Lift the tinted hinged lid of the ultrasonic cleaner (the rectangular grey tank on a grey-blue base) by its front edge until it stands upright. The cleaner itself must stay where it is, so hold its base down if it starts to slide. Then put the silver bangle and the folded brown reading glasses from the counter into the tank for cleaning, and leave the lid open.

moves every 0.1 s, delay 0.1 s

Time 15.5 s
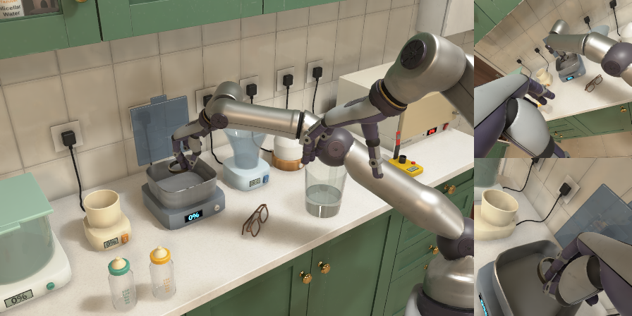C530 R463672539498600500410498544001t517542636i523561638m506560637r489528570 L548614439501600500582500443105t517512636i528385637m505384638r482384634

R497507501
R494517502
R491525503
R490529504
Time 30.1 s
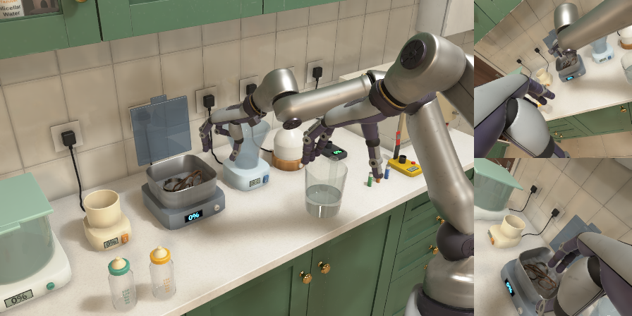C530 R487651520484599506411483543057t516515637i526588638m506589638r489530588 L548614439501600500582500443105t517512636i528385637m506384638r482384634

hold
hold
hold
hold
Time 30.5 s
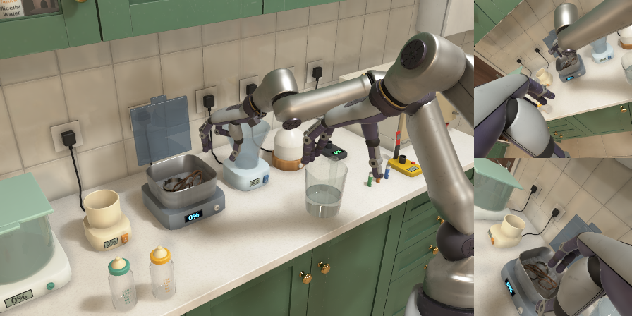C530 R487651520484599506411483543057t516515637i526588638m506589638r489530588 L548614439501600500582500443105t517512636i528385637m505384638r482384634

hold
hold
hold
hold
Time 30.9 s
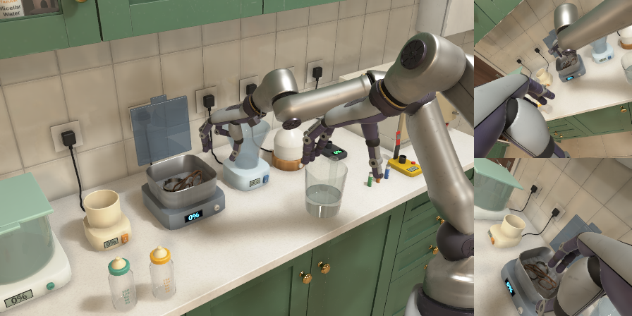C530 R487651520484599506411483543057t516515637i526588638m505589638r489530588 L548614439501600500582500443105t517512636i528385637m506384638r482384634

done
